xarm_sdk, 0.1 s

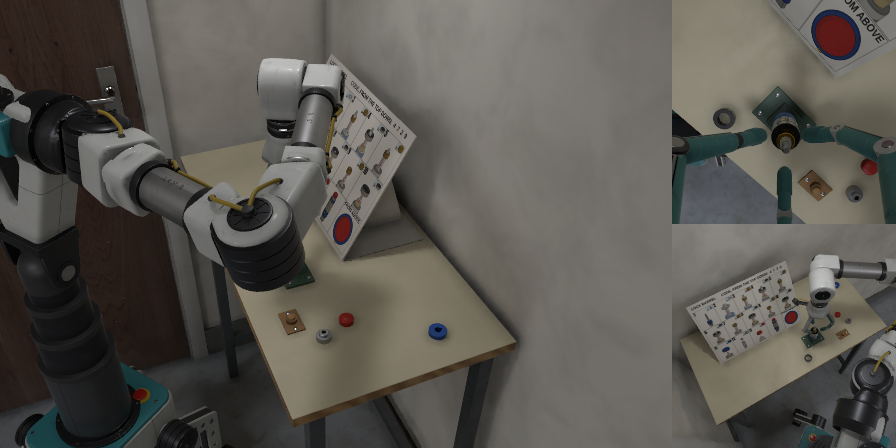R 266 -412 121, -1 -1 -100, -36 -93 2, 40, tips 0 -26 199, 23 14 199, -23 14 199. Base. Camera -524 -985 875, 68 40 -61, 51 -86 0
arm.set_servo_cartesian([265.5, -412.5, 121.4, 179.0, 0.3, -21.0])
arm.set_gripper_position(195)
arm.move_thumb(0.0, -26.0, 199.2)
arm.move_index(23.3, 13.7, 199.1)
arm.move_middle(-22.7, 13.7, 199.1)
base.move(0.0, 0.0, 0.0)

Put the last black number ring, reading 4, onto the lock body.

arm.set_servo_cartesian([264.2, -405.7, 144.0, 179.5, 0.1, -31.5])
arm.set_gripper_position(197)
arm.move_thumb(0.0, -25.5, 199.1)
arm.move_index(23.3, 13.5, 199.1)
arm.move_middle(-22.4, 13.7, 199.1)
base.move(0.2, 0.0, 0.0)
